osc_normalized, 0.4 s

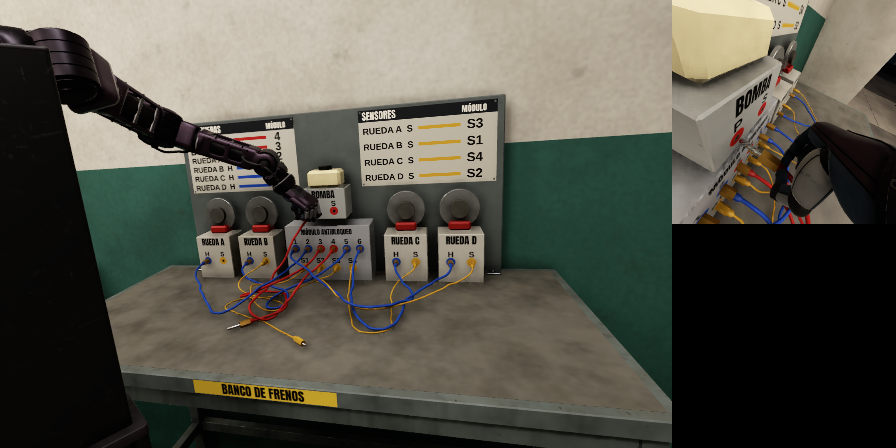R 116 -672 196, 27 -19 -94, -85 -52 -13, 0, tips 14 30 90, 16 45 91, 5 38 53, -8 35 47, -18 34 43. Base. Camera -701 -34 423, 72 -66 -22, -68 -73 -7

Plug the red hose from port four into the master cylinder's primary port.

[0.006, -0.012, 0.007, 0.000, 0.000, 0.000, 0.99, 0.000, 0.000, 0.000, 0.000, 0.000, 0.000, 0.000, 0.000, 0.000, 0.000, 0.000, 0.000, 0.000, 0.000, 0.000, 0.000, 0.000, 0.000]
